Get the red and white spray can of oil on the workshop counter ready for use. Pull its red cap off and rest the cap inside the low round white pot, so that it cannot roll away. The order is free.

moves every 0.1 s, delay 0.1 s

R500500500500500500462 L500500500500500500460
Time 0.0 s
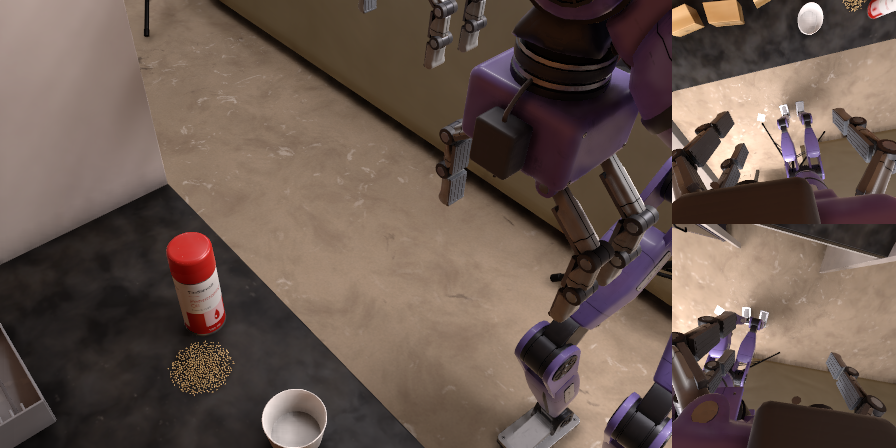C546 R522602429500600500435500576128e533566509 L539603346500600500436500576128e607576310

R497502499499500501500 L497501502500501500460e499497502
R493506496497500503500 L491503505500502501460e499493504
R486512492494499506500 L482507510499505503500e495487509
R479519489491498509500 L473510516498508504500e491486513
R474524487489498511500 L467513520498509505460e486487517
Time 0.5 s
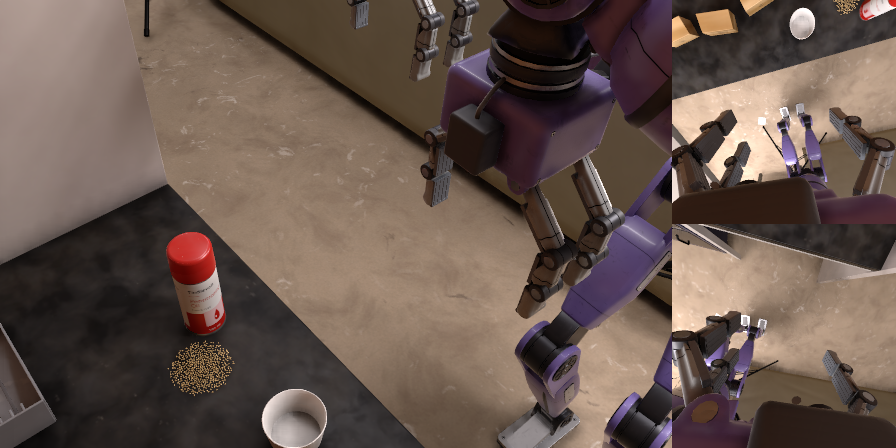C546 R516608426491599492434501575103e528574510 L532606350497600499442499581106e605572314

R471526485488498513500 L464514521498510506465e482494517
R471525483488498513500 L464514520498511506500e478502517
R472524483488498513500 L464514520499511506500
R472525484488498513500 L464515521499510506500
R471526484488498513500 L463514522498510506500
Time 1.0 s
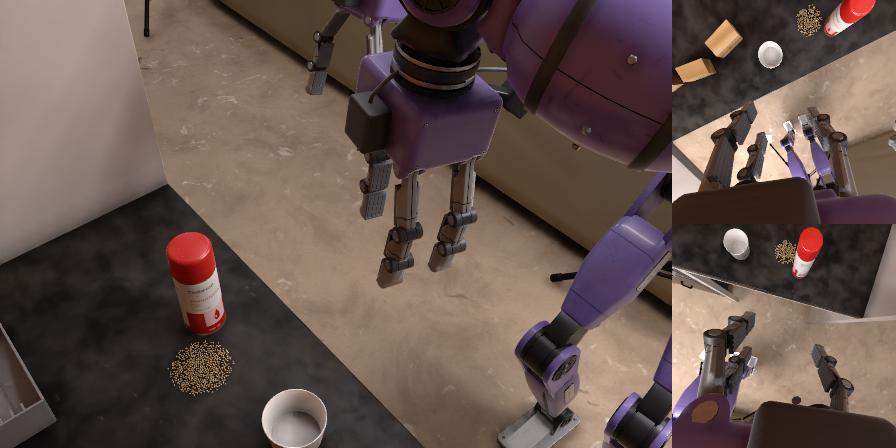C546 R501621417470590469431502572090e517607509 L512614361487599497459497591071e592572324

R471526484488498513500 L463514522498511506500
R472525484488498513500 L464515522498511506500
R472525484488498513500 L464515521498510506500
R471525485488499513500 L463514522498510506500
R472525485487499514500 L463514522499511506500
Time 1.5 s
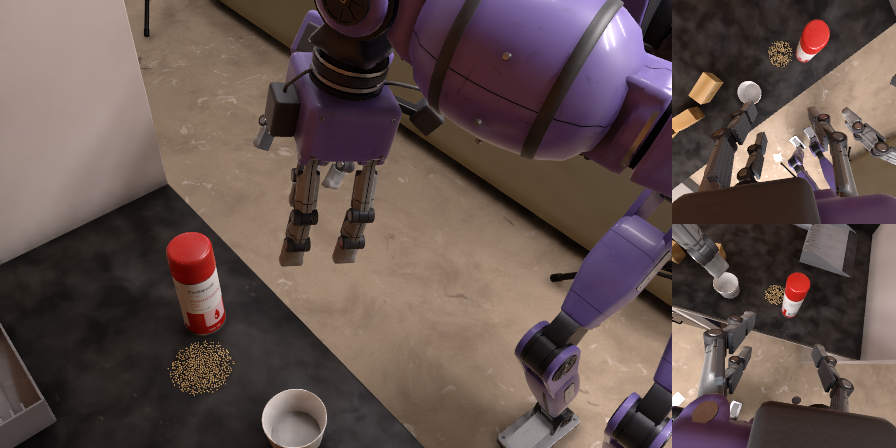C546 R485635407452571449428502570090e521635511 L491622372477597497478498598071e580578337

R473526485487498514500 L464515522499511506500
R477528486488498513500 L465516520498510507500
R482529488489498512500 L467516520498510506500
R488525491491498511500e527541498 L473513516499508505500
R493519494493499508500 L481509511499505504500
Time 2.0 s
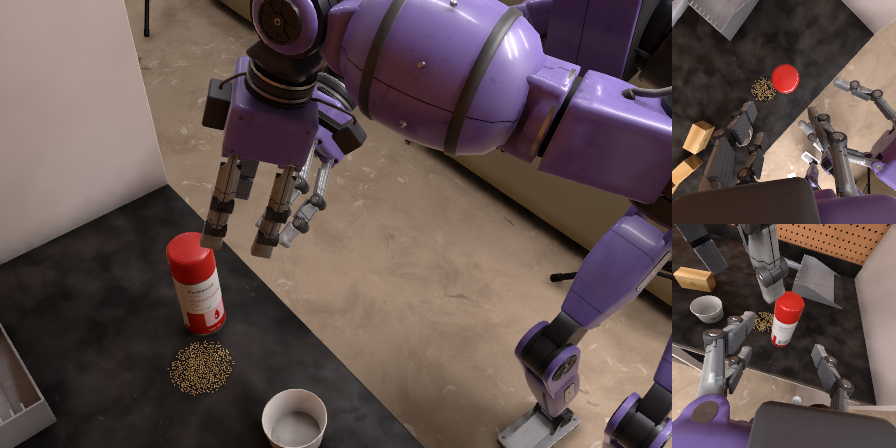C546 R474650400441547434425500567090e534659512 L473630382468595500497499600071e570585351

R497511497496500504500 L490504505499503503500
hold
R500501500 L499500500
hold
hold
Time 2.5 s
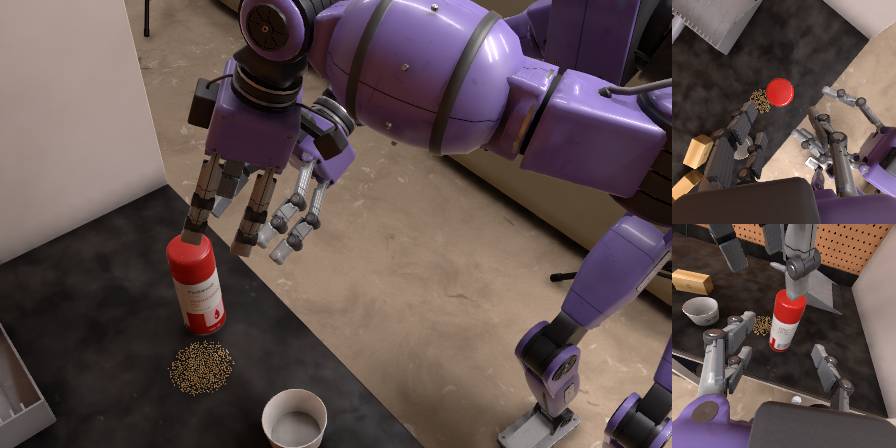C546 R473652399440542432425500567090e537664511 L470631384466594500499500600071e569586353

hold
R496504496
R490509490
R482516482
R477522476500500500482
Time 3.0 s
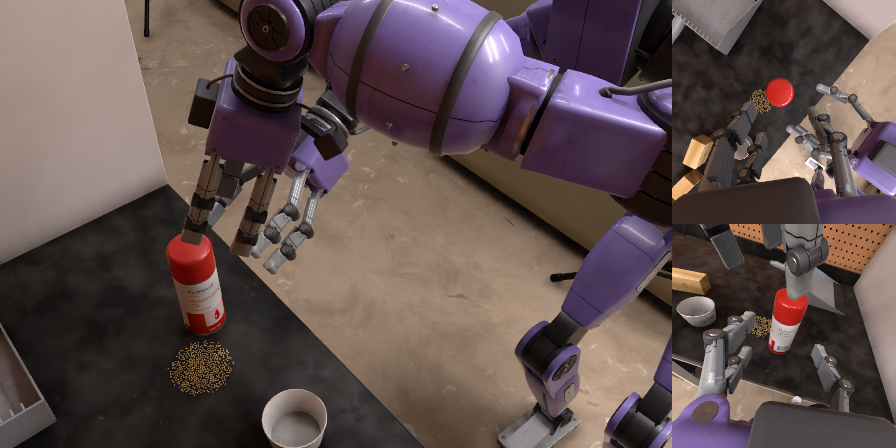C546 R469656394440542432425500567090e535665507 L471631384466594500499500600071e569586353

R477523474e486501481
R479520478500500500460e486497485
R485514485500500501460e492499489
R492509491500500500460e497502492
R497504496500500500460
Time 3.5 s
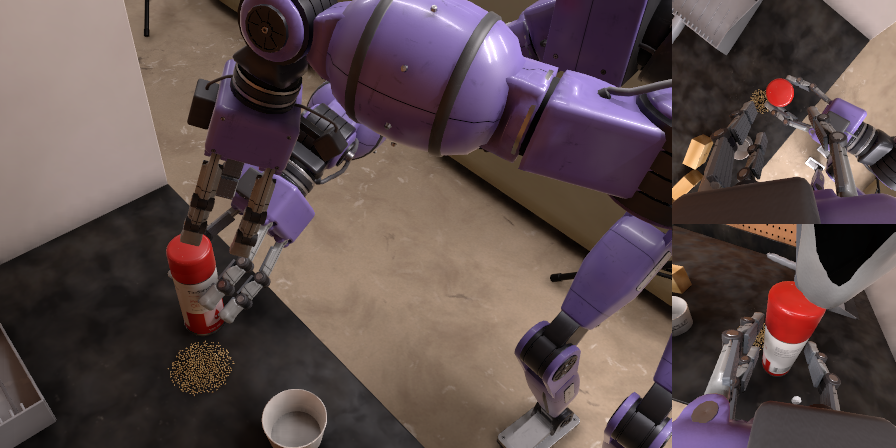C546 R459666384440542432425500567054e530666499 L470631384466594500499500600071e569586353

R500502500500500500490
R500502500500500500490
R500502500500500500490
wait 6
R500499500500500501500
R500496500500500503500
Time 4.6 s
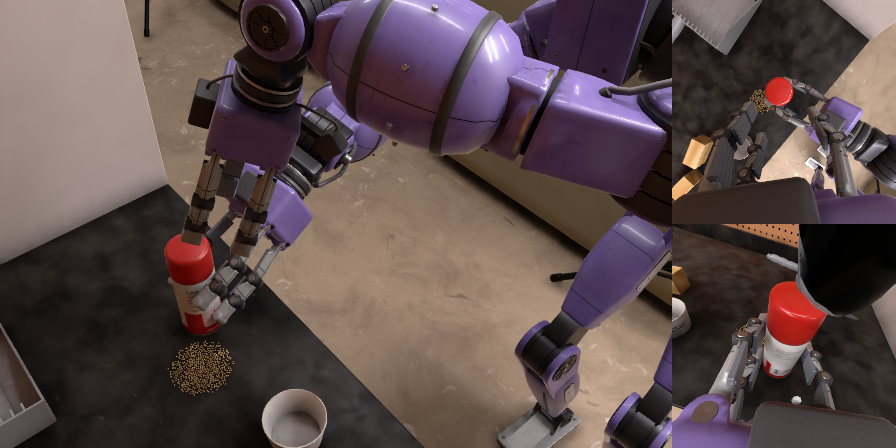C546 R459666384439542432426500567053e530666499 L471631384466594500499500600071e569586353

R500492500500500507500
R501490500500500510500
R501493501500500512500
R501496501500500513500
R501497499500500513500e515519496
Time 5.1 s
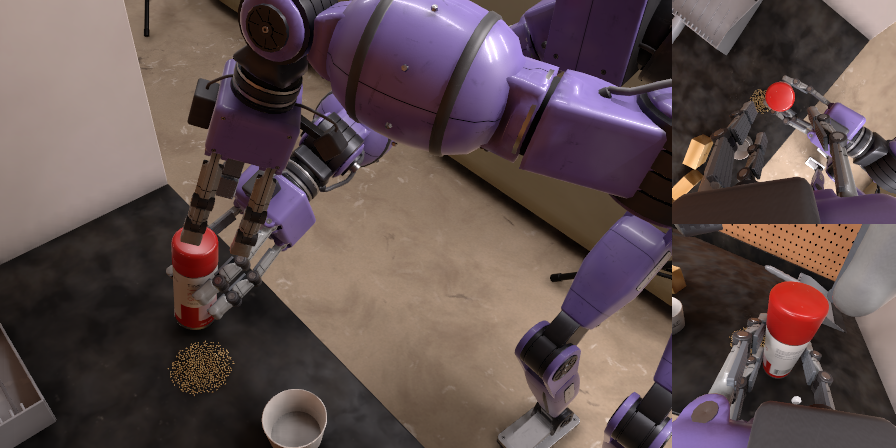C546 R459662384433530432427486567053e533670499 L470631384466594500499500600071e569586353

R501497499500500513500e525534484
R501498500500500510500e527536479
R500499501500500506500e521526483
hold
R500500500500501501500
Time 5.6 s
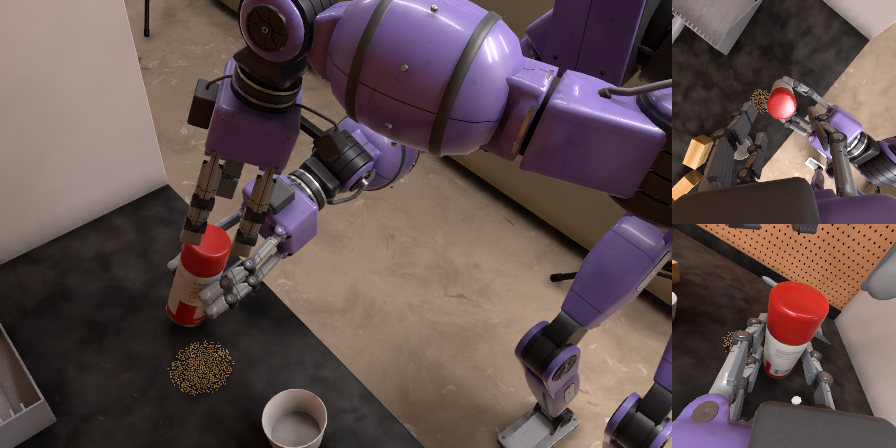C546 R459662384429519432429475566053e543683492 L470631384466594500499500600071e569586353

hold
hold
R500499500 L499502500
L498506500
L495510500
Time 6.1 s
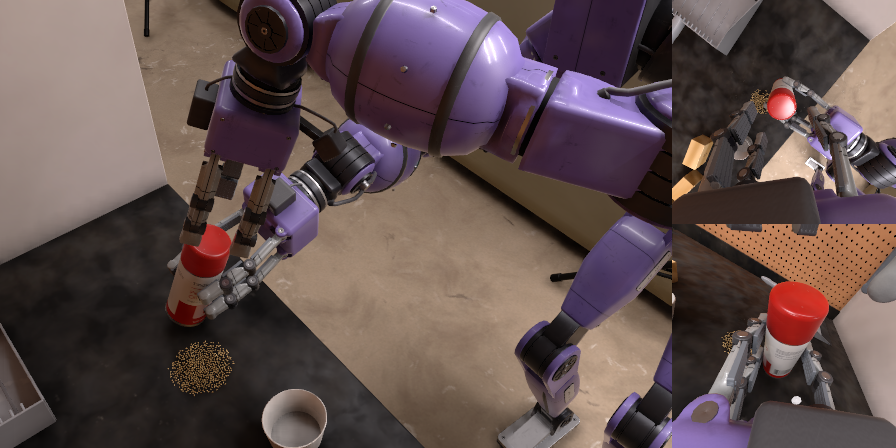C546 R459661384429519433430474567053e544683492 L470632384466594500499500600071e569586353

L493513500
R500500500 L493515501
L493514500500500500460
L495510500500500500460
L497506500500500500460
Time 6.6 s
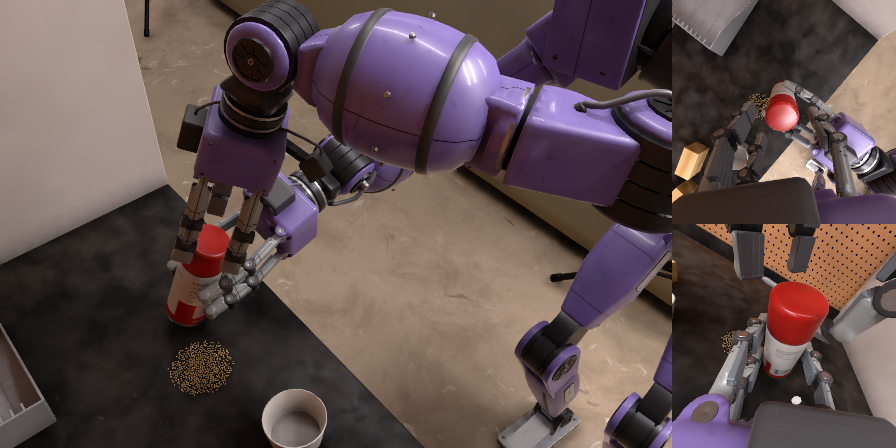C546 R459662384429519433430474567053e544683492 L466639384466594500500500600071e567591357

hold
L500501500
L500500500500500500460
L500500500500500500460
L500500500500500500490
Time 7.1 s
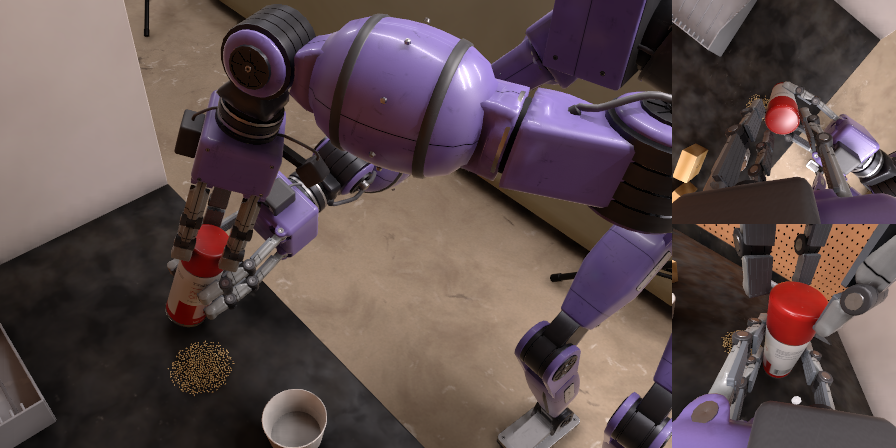C546 R459662384429519433430474567053e544683492 L466640384466594500500500600048e567591357

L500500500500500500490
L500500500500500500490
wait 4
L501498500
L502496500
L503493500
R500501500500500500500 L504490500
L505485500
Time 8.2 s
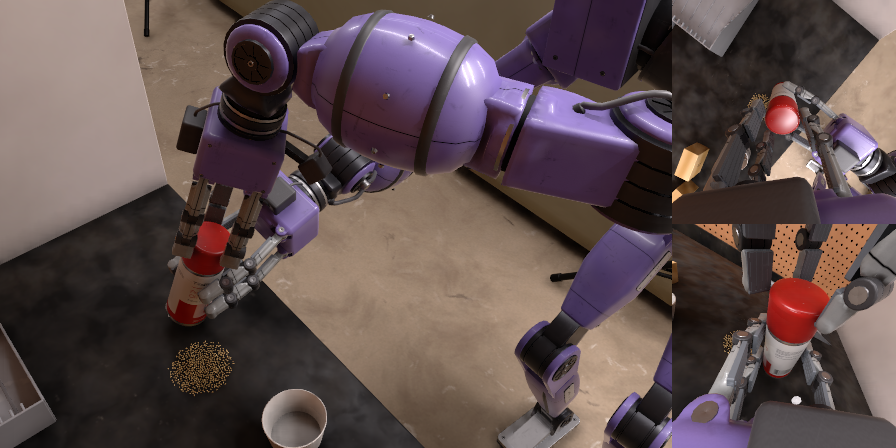C546 R459661384429519432430474567053e544683492 L467637384466594500500500600048e567590356

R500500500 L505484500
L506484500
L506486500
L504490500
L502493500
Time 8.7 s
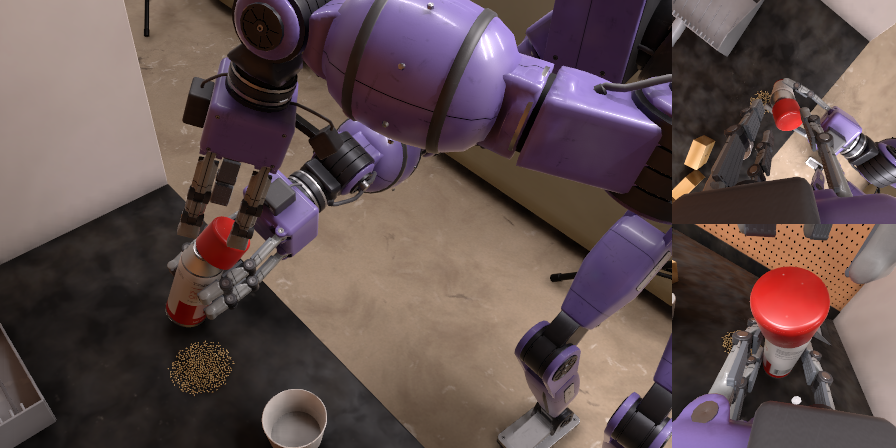C546 R459662384429519432430474567053e544683492 L470630384466594500500500600049e569585354

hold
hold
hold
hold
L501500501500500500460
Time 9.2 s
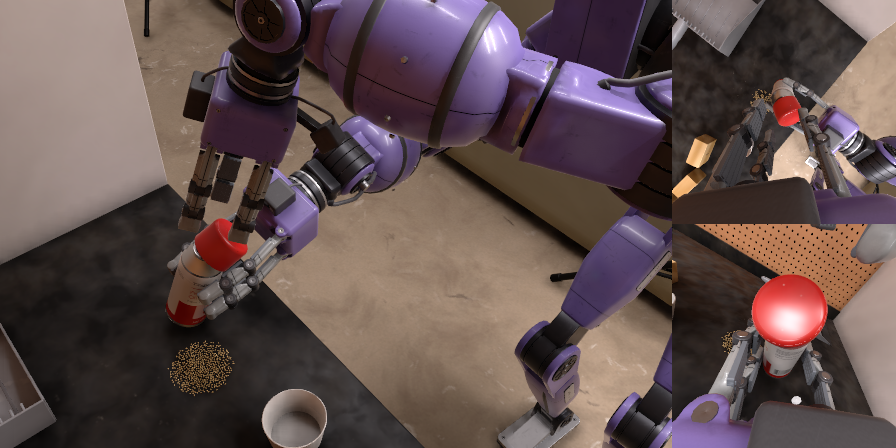C546 R459662384429519432430474567053e544683492 L470629384466594500500500600038e569585354

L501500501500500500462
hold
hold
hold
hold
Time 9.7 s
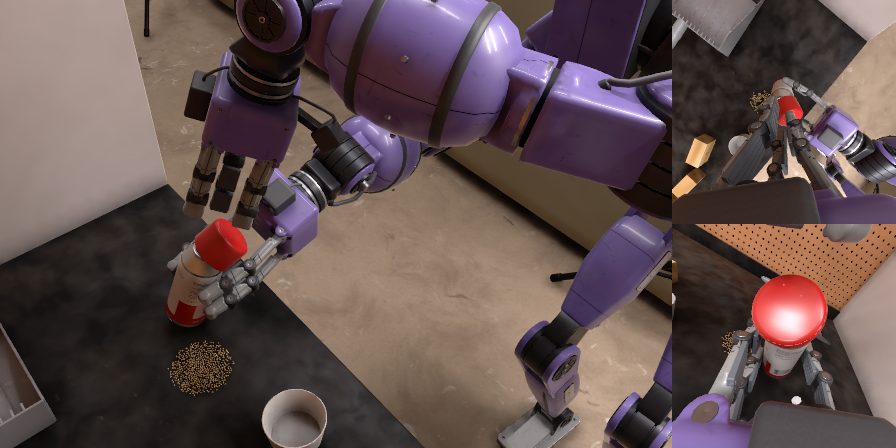C546 R459662384429519432430474567053e544683492 L470629384466594500500500600000e569585354

L500501500500498502540
L501502501499497505540
L503504502498495508540
L504506503498493511540
L505507504498492513540
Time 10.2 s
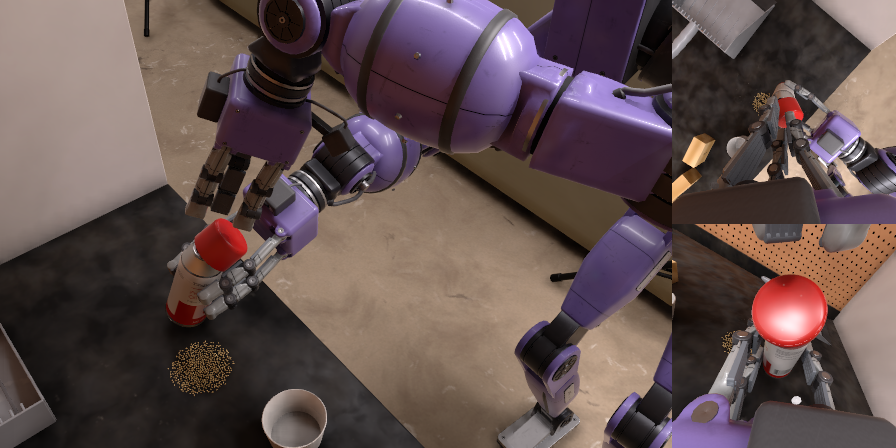C546 R459662384429519432430474567053e544683492 L471630385455589494492502600024e572584347

L505507504498492513539
L505507504498492513500
L505507505498491513500
L505507504498492512500
L504507504498493511500
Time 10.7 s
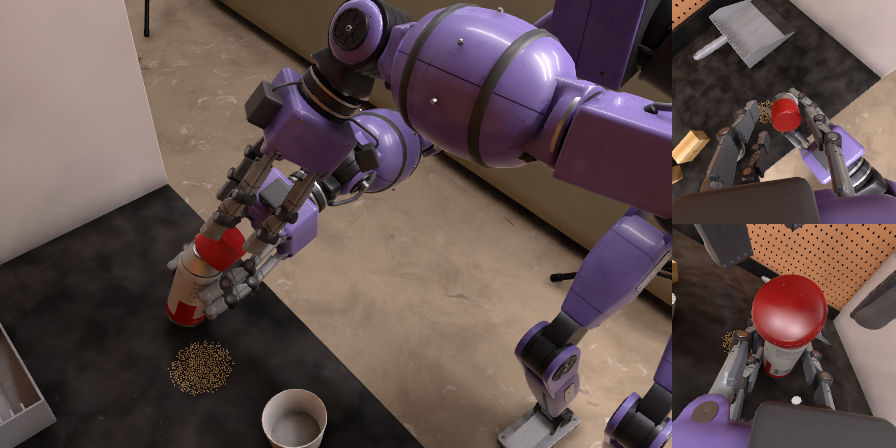C546 R459662384429519432430474567053e544683492 L474634387436575482475503597063e575583341

L503505503499494509500
L502503502500496506500
L501501501
hold
hold
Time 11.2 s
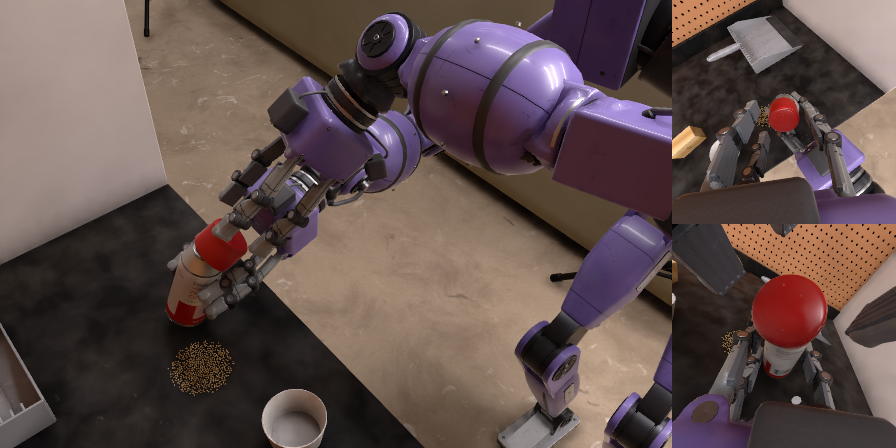C546 R459662384429519432430474567053e544683492 L475636388431568477469501595063e575584341

L500502500
L499504500
L498507499
L498510499
L497511499
L497509499
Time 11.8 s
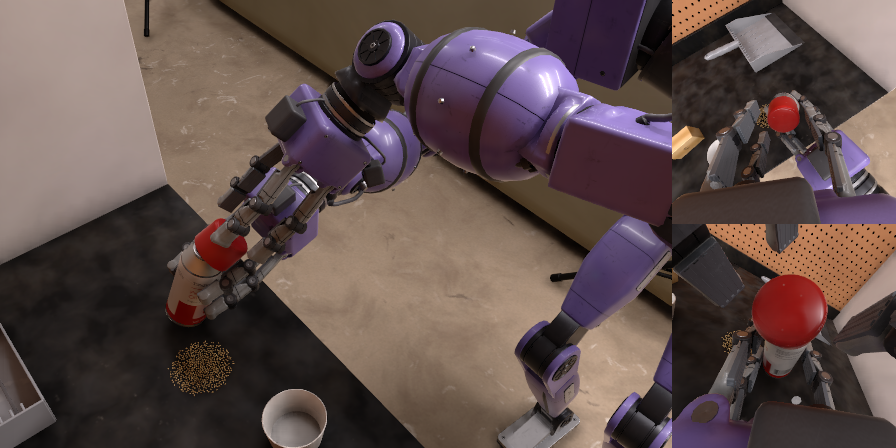C546 R459662384429519432430474567053e544683492 L474640388431568477469501595063e574586341

L498505499
L498502499
L499501500
hold
L500500500499500500460
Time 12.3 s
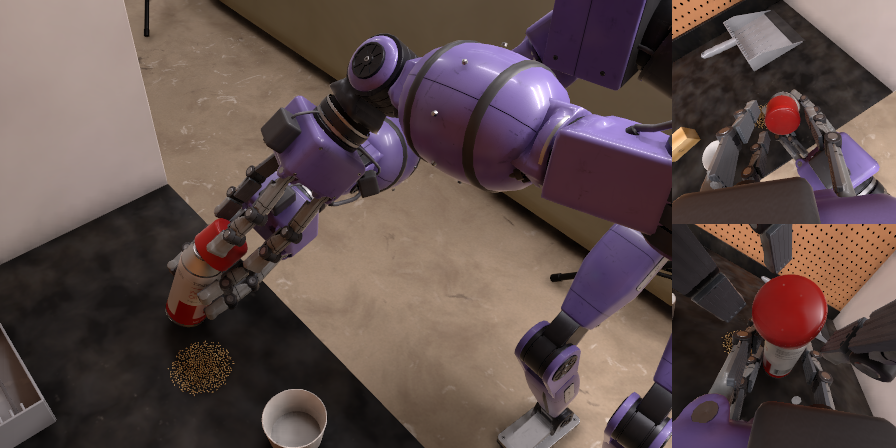C546 R459662384429519432430474567053e544683492 L473642387431568477469501595063e574587342

L500500500499500500460
L500499500500500500460
hold
L500500500500500500460
L500500500500500500460
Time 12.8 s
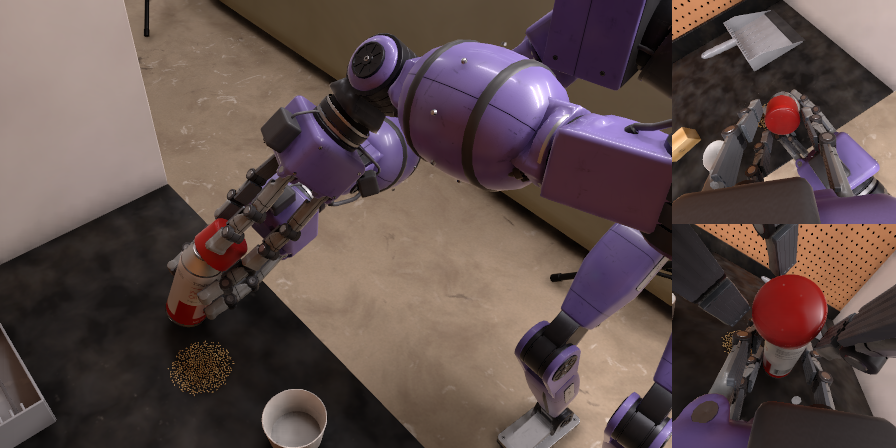C546 R459662384429519432430474567053e544683492 L473642387431568477469501595048e574587342

L500500500500500500490
L501500500500500500490
L501500500500500500490
hold
L500500500
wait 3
L502498500
L503496501
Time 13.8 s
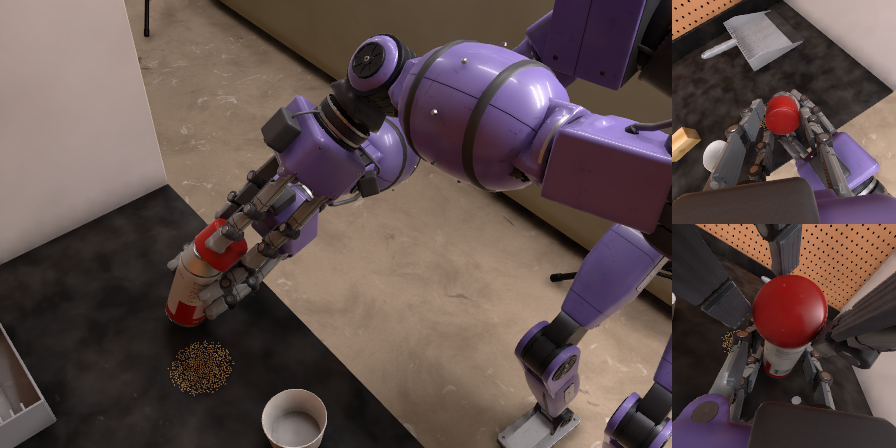C546 R459662384429519432430474567053e544683492 L473641387431568477469501595048e574587342

L505493502
L505490502
L504485501
L503483501
L502483501
